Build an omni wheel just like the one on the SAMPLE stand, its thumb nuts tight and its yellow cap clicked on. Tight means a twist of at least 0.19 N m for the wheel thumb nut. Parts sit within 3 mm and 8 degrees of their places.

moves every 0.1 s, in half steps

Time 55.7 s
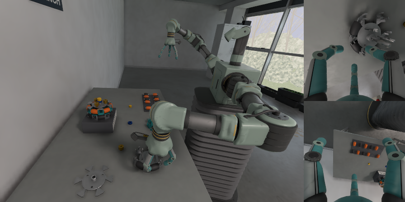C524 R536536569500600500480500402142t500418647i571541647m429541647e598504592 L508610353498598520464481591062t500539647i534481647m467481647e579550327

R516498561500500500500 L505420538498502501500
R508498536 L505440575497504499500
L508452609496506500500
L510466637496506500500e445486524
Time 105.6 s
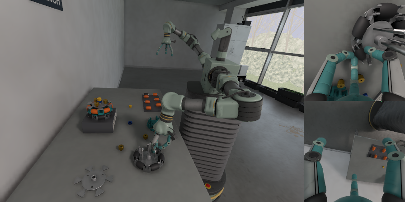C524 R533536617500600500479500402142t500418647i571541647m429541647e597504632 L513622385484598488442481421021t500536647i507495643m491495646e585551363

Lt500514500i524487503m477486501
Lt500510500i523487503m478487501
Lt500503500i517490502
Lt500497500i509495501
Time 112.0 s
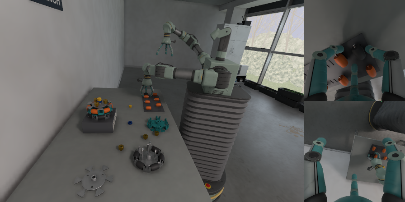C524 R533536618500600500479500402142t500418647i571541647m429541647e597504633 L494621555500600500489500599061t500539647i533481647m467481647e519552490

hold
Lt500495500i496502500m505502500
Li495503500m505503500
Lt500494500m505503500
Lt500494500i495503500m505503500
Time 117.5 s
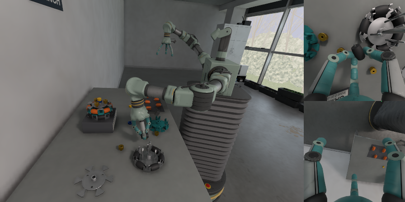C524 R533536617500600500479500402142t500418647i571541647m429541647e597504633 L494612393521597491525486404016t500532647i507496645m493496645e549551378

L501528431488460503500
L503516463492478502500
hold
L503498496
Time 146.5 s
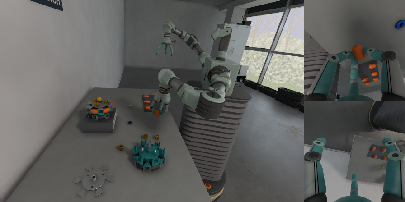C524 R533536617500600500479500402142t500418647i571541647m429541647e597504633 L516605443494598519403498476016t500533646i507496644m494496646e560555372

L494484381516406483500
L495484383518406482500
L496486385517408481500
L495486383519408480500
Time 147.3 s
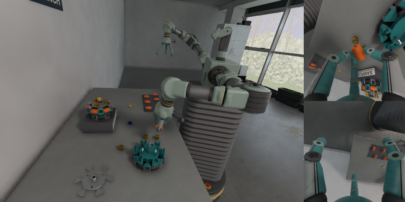C524 R533536617500600500479500402142t500418647i571541647m429541647e597504633 L513600400488594532489531405016t500533646i506496644m493497646e588542362

L495490378522406472500e519496498
L495492378523406469500e506502499
L495494378523408469500e496506500
L497496382524410467500
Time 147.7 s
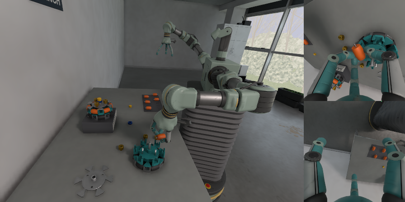C524 R533536617500600500479500402142t500418647i571541647m429541647e597504633 L512599379486592538546540421016t500533646i506496644m493497646e591542362

L496502398521422470500
L499510419517438476500
L499524452511462486500
L502530477
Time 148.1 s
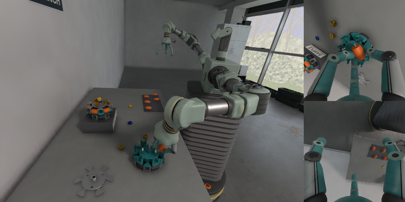C524 R533536617500600500479500402142t500418647i571541647m429541647e597504633 L511601363484589542579538451016t500533646i506496644m493497646e587544362

L502526495
hold
hold
hold
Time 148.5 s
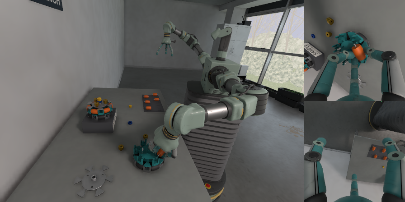C524 R533536617500600500479500402142t500418647i571541647m429541647e597504633 L511604362483589542580537453016t500533646i506496644m493497646e587544363

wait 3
L503494505
hold
Lt500488496i494507495m506509495
L504496503
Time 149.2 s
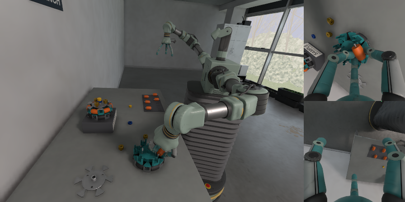C524 R533536617500600500479500402142t500418647i571541647m429541647e597504633 L511604363483589542580537453016t500533646i506497644m493497646e587544362

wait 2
L503498501499498498500
L500498500499496498500
L497500499498494496500
L497500499498492496500
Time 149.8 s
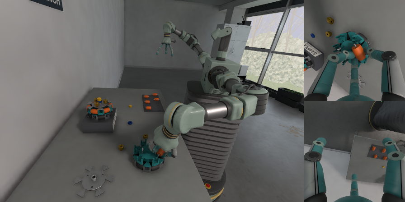C524 R533536617500600500479500402142t500418647i571541647m429541647e597504633 L511604363483589542581536454016t500533646i506497644m493497646e587544363

L497502499
L500504500497496499500
L503508501498498501500
L503508501
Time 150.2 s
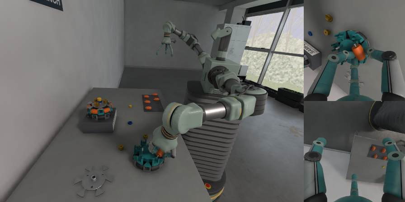C524 R533536617500600500479500402142t500418647i571541647m429541647e597504633 L510606362483590540583535456016t500533646i506497644m493497646e586545363

L503508501497500504500
L503504501488500508500
L504502503480500514500
L507502506475500518500
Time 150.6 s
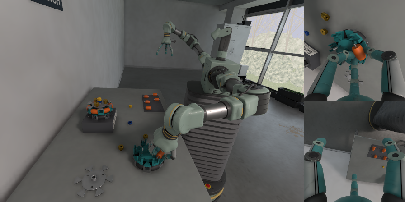C524 R533536617500600500479500402142t500418647i571541647m429541647e597504633 L510607362480591535582535454016t500533646i506497643m493497646e589543362

L506504508477500517500i495507496
L506508508484500512500
L503510507
L502510504497500504500
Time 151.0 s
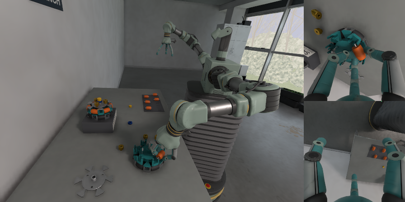C524 R533536617500600500479500402142t500418647i571541647m429541647e597504633 L511609363473593525579537450016t500534646i506497643m493497646e595541362

L502512504
L503512501
L503510501
L503508501
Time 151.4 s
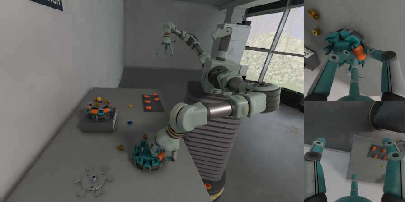C524 R533536617500600500479500402142t500418647i571541647m429541647e596504633 L511611363472593525578537450016t500534646i506497643m493497646e595541362

hold
hold
hold
Lt500488496i496506496m506507495
Lt500495498i498503498m503503498
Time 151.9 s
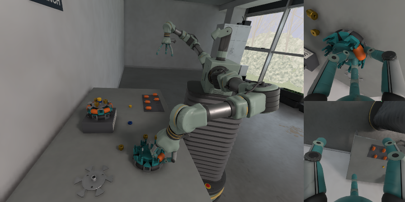C524 R533536617500600500479500402142t500418647i571541647m429541647e597504633 L511612363472593525578537450016t500534646i506497643m493497646e595541362

Lt500501500i501500500m499500500
Lt500502500i502499500m498499500
Lt500502500i503498500m497498500
Lt500503500i504498500m496498500
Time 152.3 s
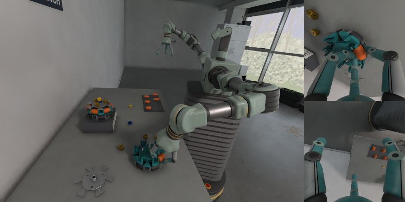C524 R533536617500600500479500402142t500418647i571541647m429541647e597504633 L511612363472593525578537450020t500537647i507497643m492496646e595541362

Lt500509500i516490502m486492500
Lt500513500i529482503m476485501
Lt500509500
Lt500502500i515491501
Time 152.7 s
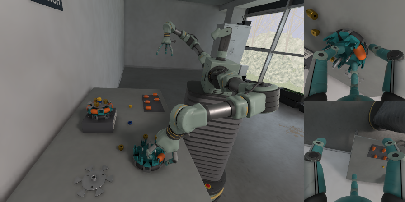C524 R533536617500600500479500402142t500418647i571541647m429541647e597504633 L511612363472593525578537450065t500548647i533481646m470483647e595541362

Lt500496500i504498501
Lt500494500
Lt500493500
Lt500494500i499500500
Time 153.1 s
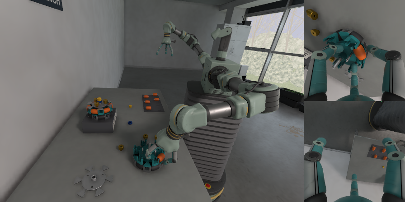C524 R533536617500600500479500402142t500418647i571541647m429541647e597504633 L511612363472593525578537450064t500542647i534480647m467481647e595541362

hold
hold
L503464505498500501500
L501432511
L499408531496504500500
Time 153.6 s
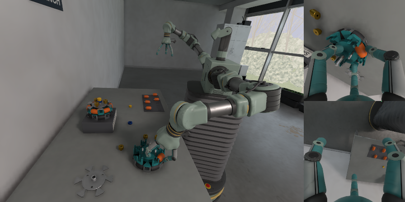C524 R533536617500600500479500402142t500418647i571541647m429541647e597504633 L511608363472593525578537450062t500539647i534480647m467481647e596540362

L497406559495508498500
L493420598492514497500e489502501
L489436627490520498500
L486458648488524499500
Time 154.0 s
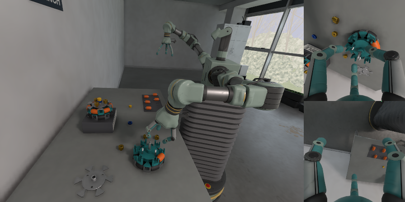C524 R533536617500600500479500402142t500418647i571541647m429541647e597504633 L509594377474594523575534443062t500539647i534480647m467481647e595539362

L487472654488524497500
L488488661488524497500
L488496661488524497500
L488504661488526497500
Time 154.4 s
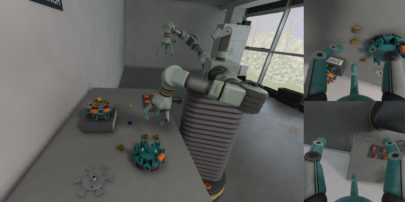C524 R533536617500600500479500402142t500418647i571541647m429541647e597504633 L507591401478596519568529432062t500539647i534480647m467481647e583544363

L487508659488530497500
L487512659489538496500
L487516659489548496500e354558576
L487520659489552496500e357544590
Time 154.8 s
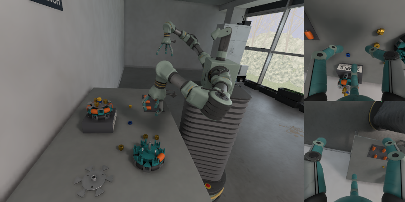C524 R533536617500600500479500402142t500418647i571541647m429541647e597504633 L504594431485598515551521416062t500539647i534480647m467481647e559556372

L487522659488550497500e362532601
L489524658489546496500e370526613
L489526658489540496500e378518622
L488528656489534496500e388514633
